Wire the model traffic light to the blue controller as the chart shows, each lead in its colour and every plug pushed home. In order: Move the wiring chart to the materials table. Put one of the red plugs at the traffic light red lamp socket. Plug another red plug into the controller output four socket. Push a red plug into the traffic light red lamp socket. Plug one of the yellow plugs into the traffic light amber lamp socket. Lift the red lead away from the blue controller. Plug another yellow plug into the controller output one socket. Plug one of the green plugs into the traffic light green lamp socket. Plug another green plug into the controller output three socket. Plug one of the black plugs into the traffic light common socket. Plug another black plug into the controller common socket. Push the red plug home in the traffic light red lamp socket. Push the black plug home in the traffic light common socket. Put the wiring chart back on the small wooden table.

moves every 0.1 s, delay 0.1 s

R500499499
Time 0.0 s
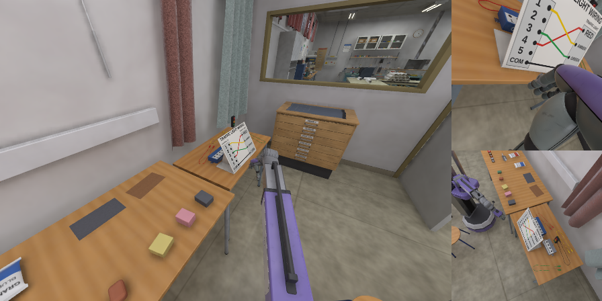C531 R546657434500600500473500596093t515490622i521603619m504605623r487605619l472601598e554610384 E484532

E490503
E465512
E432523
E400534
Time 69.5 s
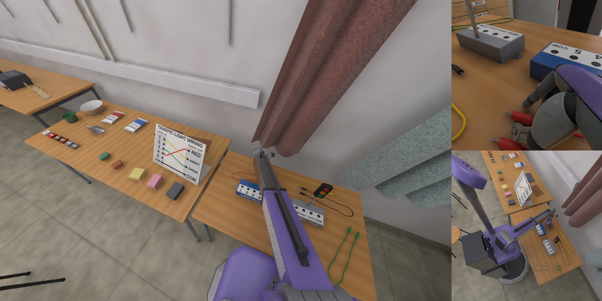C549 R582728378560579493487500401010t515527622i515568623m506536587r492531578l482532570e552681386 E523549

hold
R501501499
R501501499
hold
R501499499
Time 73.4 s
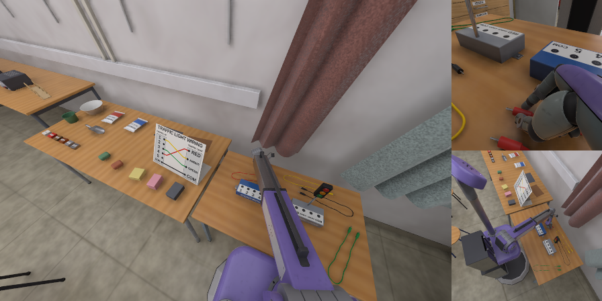C549 R582729378560579493487500401000t516542622i516564622m506534581r492529566l483530559e552682386 E523549

Rt502522489m500499496
R500499499t502523488i504479493m500499496
R500497499t502524488i504478493m500499496r499500498
R500494499m500499496
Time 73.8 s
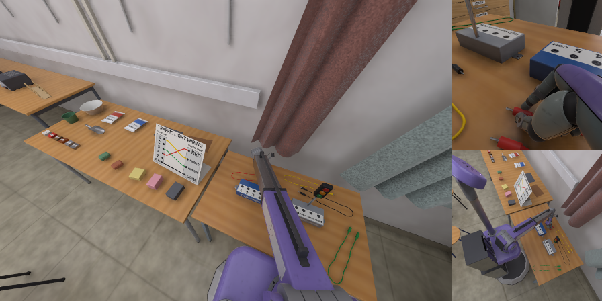C549 R582729378560579493487500401000t516543621i516563622m506535579r492529565l483531557e552682386 E523549

R501491499m500499496
R501489499
R501488498501500500500t504523488m501499496
R500487498503500500500
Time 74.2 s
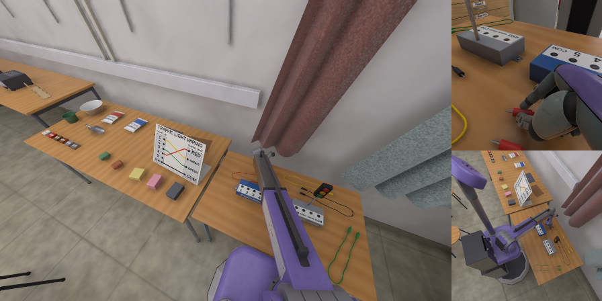C549 R582726378560579492487500401000t515543621i518563623m506534576r492529565l483531557e552679386 E523549

R500487499504500500500t505523488m501499496
R500489499504500500500
hold
Rt505523488m500499497
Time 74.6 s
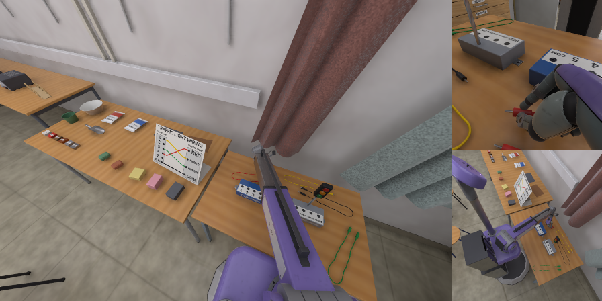C549 R582722378560580496487505401000t515543621i518563623m507534573r492529565l483531557e552674384 E523549

R501499499
hold
hold
R501496498503500500500t506523488
R502493498507500500500
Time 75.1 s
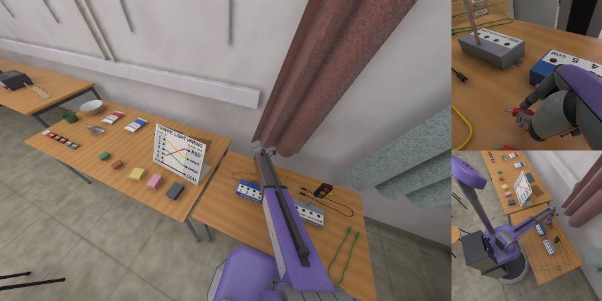C549 R582721377560580496487505401000t515544621i518563623m507533571r492529565l483531557e552674383 E523549

R503488497513501500500
R504484496517502500500
R505483495520503500500
R505484494520503499500
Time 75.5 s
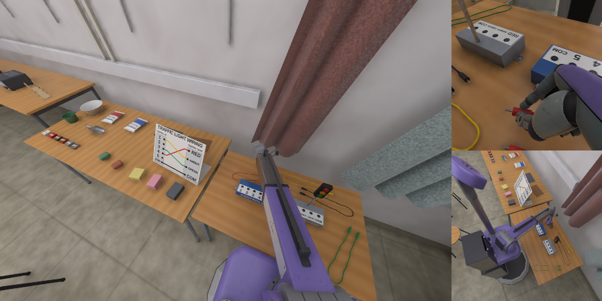C549 R583717377561579509485523404000t516544621i518563623m507533571r492529565l483531557e553667377 E523549

R505486494520504498500
R506489493519506497500
R506492493519507497500t500517492i501481493
R506493493519508497500t497493503i498502500m500500507r500501506l500500507
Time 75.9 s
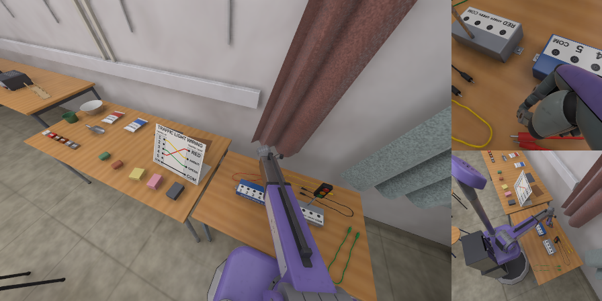C549 R585712376564572525480547414000t518549619i518558622m507533571r492529565l483531557e555658366 E523549

R499501501494497501500t498495503i500498500m499503516r499503513l499501514
Ri501497500
Ri500499500
Ri500497499
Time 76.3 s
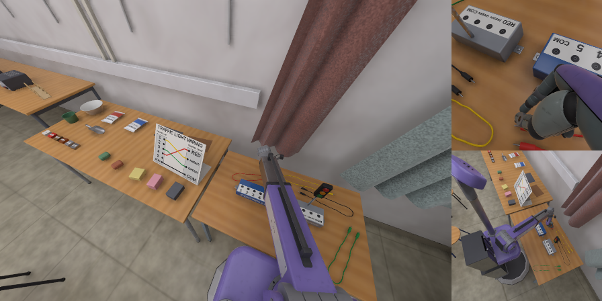C549 R585712376564573525481546413000t517543623i517557621m506535583r491531577l482532569e555658365 E523549

Rt498502499i500498500
Rt498501499i500501500m500501502
Rt498490502i499514502
Rt497471504i498527502
Rt498461502i499537499
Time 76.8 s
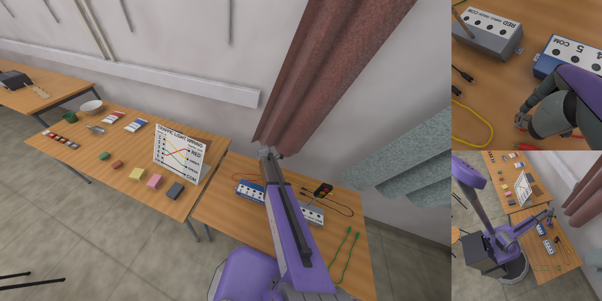C549 R585712376564573524481545413000t517542623i516559622m506536584r491532578l482532570e555658365 E523549

Rt500459498i500534496m500500501
Rt501472497
Rt500483497i500511497
Rt500492498
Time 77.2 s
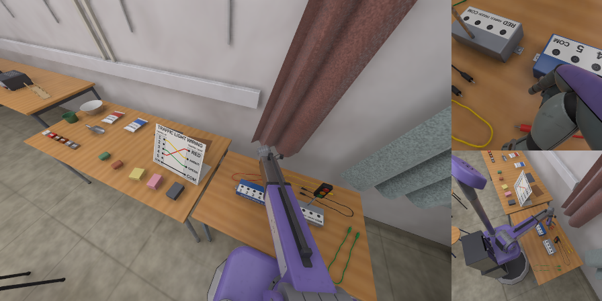C549 R585712376564573524481545413055t515498624i515599620m506536586r491532578l482532570e555658365 E523549

hold
R500500500499500500500t500502499i500496501
R500502502497500500500t500507499i500493502
R501505505494499501500t500510500i500490503
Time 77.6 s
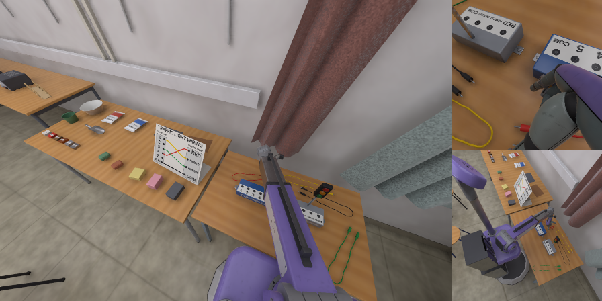C549 R585712376564573524481545413064t515490622i515602619m506536586r491532578l482532570e555658365 E523549

R501508508491498501500t500511500
R501510509490498501500t500510497i500493500
R501510510489498500500t500511490i500492493
R501510510489499500500t500510487i500490488
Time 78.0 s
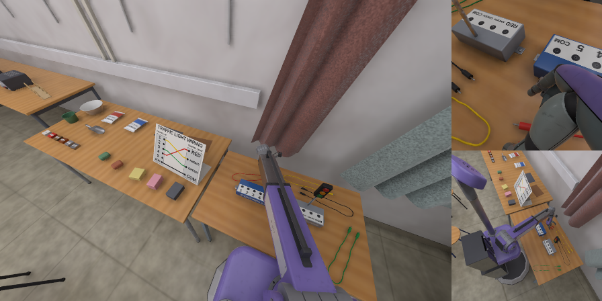C549 R585716379563576517483535408046t515503622i515592622m506536586r491532578l482532570e555662372 E523549

R500510510489499501500t500509488i501490484
R500510510489498501500t501509492i501490489
R500509510489498501500t501509494i501490494
R500509510489499501500t501510496i501489498
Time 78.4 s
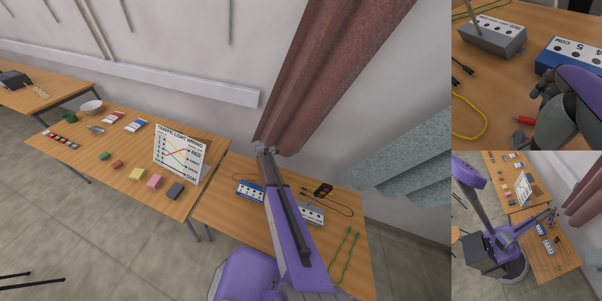C549 R585720382562578507484521403027t516515608i516579607m506536586r491532578l482532570e555669382 E523549

R499509510490499502500t501510498i501494500
R499508510491499502500t501504499i501495500
R499506508492499501500t500503500i500497500
R500504505
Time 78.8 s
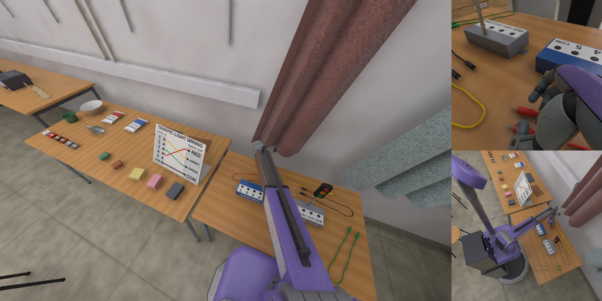C549 R585724386560580497486507401012t517526604i517570606m506536586r491532578l482532570e555675392 E523549

R500502501498500500500t500501500
Rt500499499i500497499
Rt500504498i501493497m501499497r501499496l501500498
Rt500501500i500499500m500500501r500499500l500501501
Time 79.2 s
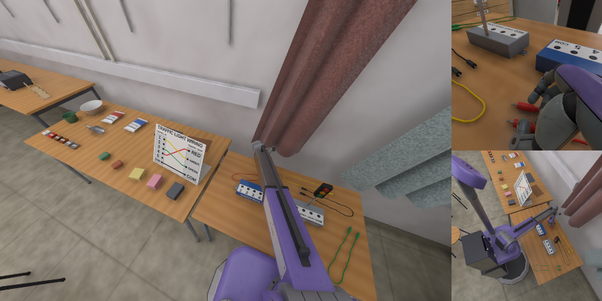C549 R584725387560580494486502401010t517527604i517568605m506536586r491532578l482532570e554678395 E523549

R501499499500500501500i500500501
R501499500500499502500i500501501m500501502r500500501
R501500500500499504500t500501500i500501500
R501501501500498506500
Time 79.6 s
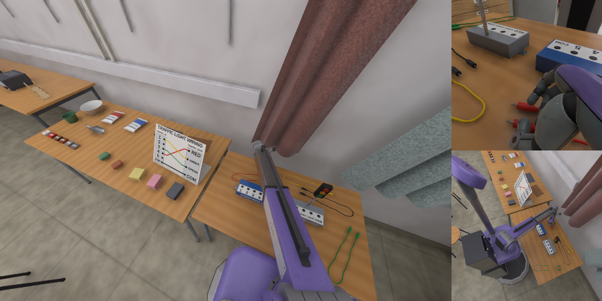C549 R584725387559580494487502401007t517528604i518566605m506536587r491531578l482532570e555678395 E523549

R502502501500498508500
R503502501500498510500
R503502501501498510500
R502502501501498510500
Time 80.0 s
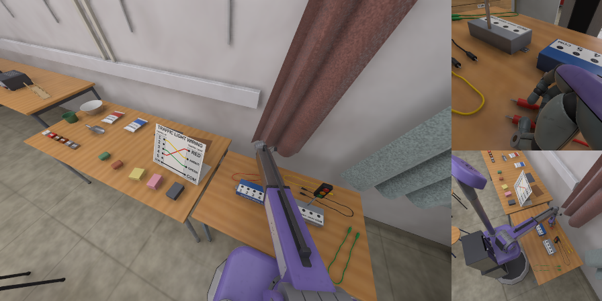C549 R585726388551586495489501401006t517530604i518566605m506536587r491531578l482533571e558677395 E523549

R501503502500498509500
R501505501500498508500
R501507501501499506500
R500507500
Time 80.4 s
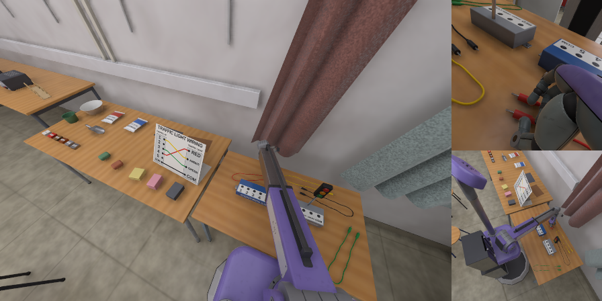C549 R585728389540591496491500400006t517530604i518566605m506536587r491531578l482533571e562676395 E523549

R500506499
hold
R501501499
hold
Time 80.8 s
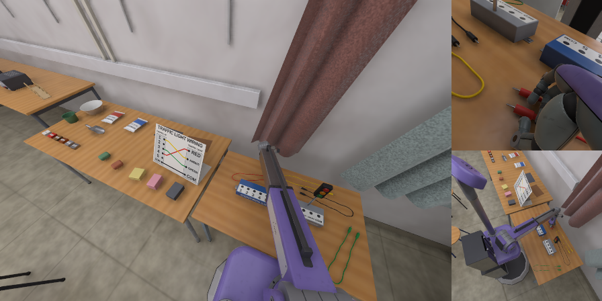C549 R584731389538592497492500400006t517530604i518566605m506536587r491531578l482533571e562677395 E523549

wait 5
R501499499
R501500499499500500500
R502500499
R501500500499501500500
R501500500
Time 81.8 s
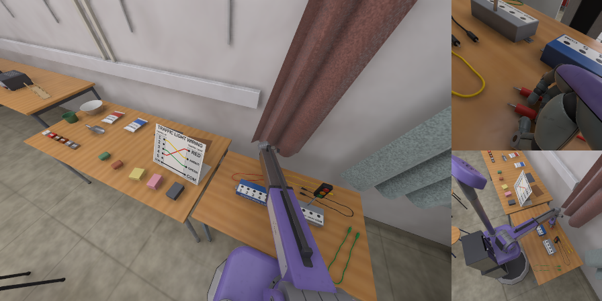C549 R585731390538592496492500400006t517530604i518566605m506536587r491531578l482533571e563678396 E523549

R501501500
R501501499
R501501499
hold
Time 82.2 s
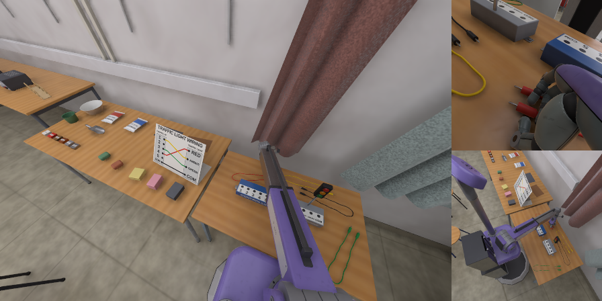C549 R585732390538592496491499400006t517530604i518566605m506536587r491531578l482533571e563679396 E523549

R500501499
hold
R500501499
hold
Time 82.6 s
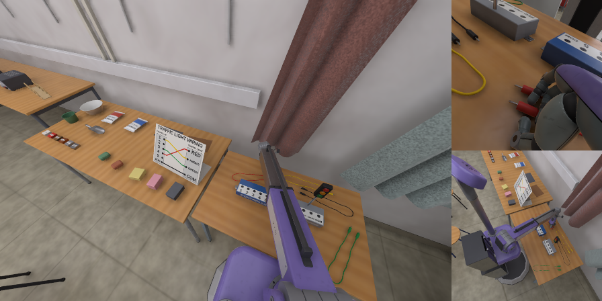C549 R585733390538592496491499400006t517530604i518566605m506536587r491531578l482533571e563679396 E523549

R501501499
R501501499
hold
R500501498
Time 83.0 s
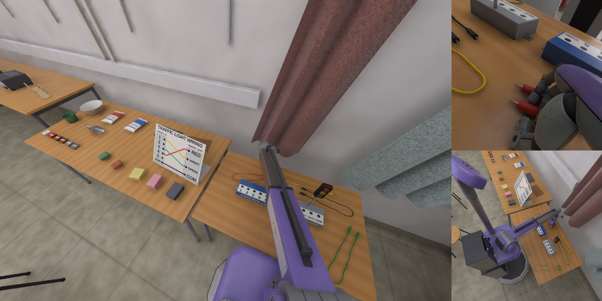C549 R585733390538592495491499400006t517530604i518566604m506536587r491531578l482533571e563680396 E523549

R501499499
Ri499500501
R501499499
hold
